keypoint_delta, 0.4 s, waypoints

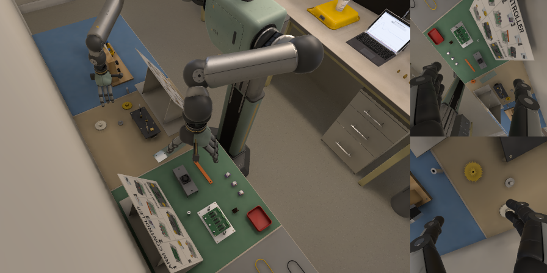R -413 1161 980, 0 100 -3, 19 -3 -98, 114, tips 0 -74 142, 23 57 147, 0 57 147, -23 87 138. L 27 796 445, 0 100 0, -100 0 4, 126, tips 0 76 145, 23 -74 147, 0 -74 147, -23 -74 147. Base. Camera 2160, 7 84 53, 100 -8 0

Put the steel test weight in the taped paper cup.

R529571465492509484518490483t500497499i500500500m500500500r500502499 L500500500 B500500500
